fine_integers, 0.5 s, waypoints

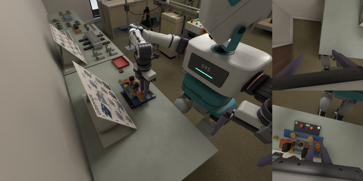R 408 -148 109, 0 0 -100, -5 100 0, 22. L 346 293 207, 0 0 -100, 23 -97 0, 128. Base. Camera 684 266 651, -32 -60 -73, -85 52 -5
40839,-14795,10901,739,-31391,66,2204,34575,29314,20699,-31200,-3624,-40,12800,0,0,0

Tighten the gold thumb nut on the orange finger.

40841,-14785,10896,-15587,-27240,37,41,34589,29303,20710,-31199,-3624,-41,12800,-14,-1,1
